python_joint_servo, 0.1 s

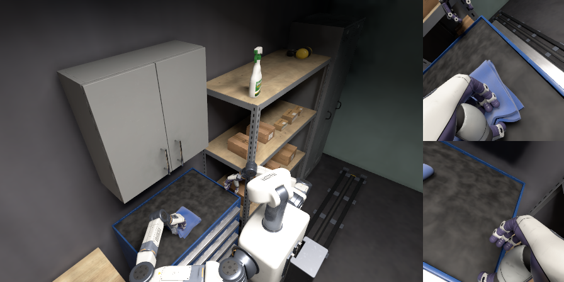R joints 8 59 -5 123 60 -73 36, 471 -300 75, -7 27 -96, 100 3 -7, 51, tips 15 14 125, 21 80 126, 4 80 126, -12 80 121, -27 82 109. L joints 77 40 -89 90 107 -58 -53, 532 102 33, 0 3 -100, 5 100 3, 25, tips 15 -27 124, 21 -67 126, 4 -67 125, -13 -67 122, -28 -69 109. Torso joints 800. Base. Camera -165 576 1252, 55 -60 -59, -75 -66 -2
right.servo_j([0.132, 1.034, -0.087, 2.145, 1.042, -1.279, 0.630])
right.gripper.move(0.051)
right.move_thumb(0.015, 0.014, 0.125)
right.move_index(0.021, 0.080, 0.126)
right.move_middle(0.004, 0.080, 0.126)
right.move_ring(-0.012, 0.080, 0.121)
right.move_little(-0.027, 0.082, 0.109)
left.servo_j([1.337, 0.703, -1.555, 1.569, 1.870, -1.017, -0.917])
left.gripper.move(0.025)
left.move_thumb(0.015, -0.027, 0.124)
left.move_index(0.021, -0.067, 0.126)
left.move_middle(0.004, -0.067, 0.125)
left.move_ring(-0.013, -0.067, 0.122)
left.move_little(-0.028, -0.069, 0.109)
torso.move(0.800)
base.move(0.000, 0.000, 0.000)

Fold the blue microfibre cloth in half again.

right.move_index(0.021, 0.080, 0.125)
right.move_middle(0.004, 0.080, 0.125)
left.servo_j([1.337, 0.691, -1.555, 1.568, 1.864, -1.013, -0.904])
left.gripper.move(0.016)
left.move_thumb(0.015, -0.032, 0.124)
left.move_index(0.021, -0.061, 0.126)
left.move_middle(0.004, -0.063, 0.126)
left.move_ring(-0.013, -0.061, 0.122)
left.move_little(-0.028, -0.063, 0.109)
